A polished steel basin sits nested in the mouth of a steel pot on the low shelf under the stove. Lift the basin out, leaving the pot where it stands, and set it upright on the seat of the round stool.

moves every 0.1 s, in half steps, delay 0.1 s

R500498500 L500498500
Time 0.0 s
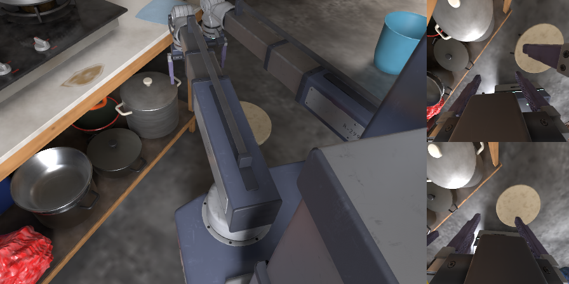C551 R503690496500600500597500524080e517628475 L481690476500600500597500524080e487628452

R500500500 L500500500
R500508500e500510500 L500508500e500510500
R501520497e500522500 L502520499e500522500
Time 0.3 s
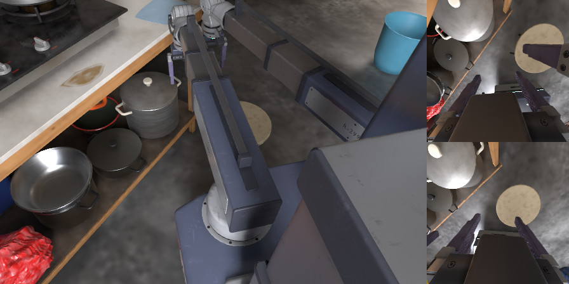C551 R503690496500600500597500524080e517628475 L481690476500600500597500524080e487628452

R502532499e500534500 L502532499e502534499
R500542500e500542500 L502542499e500542500
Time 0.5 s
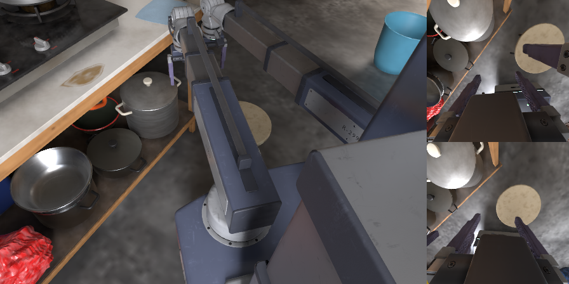C551 R503692496500600500597500524080e517629475 L481692476500600500597500524080e487629452

R500550500e500546500 L500550500e500546500
R499558498e500548500 L500558500e500548500
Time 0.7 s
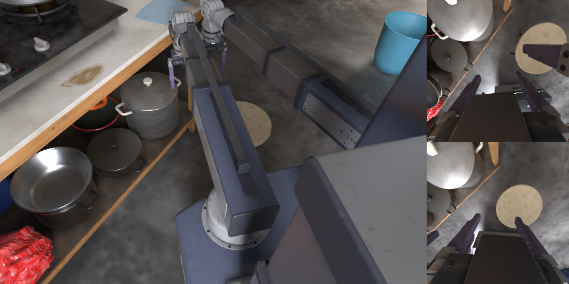C551 R503696496500600500597500524080e517634475 L481696476500600500597500524080e487634452

R499558498e500548500 L500558500e500548500
R500560500e500548500 L500560500e500548500
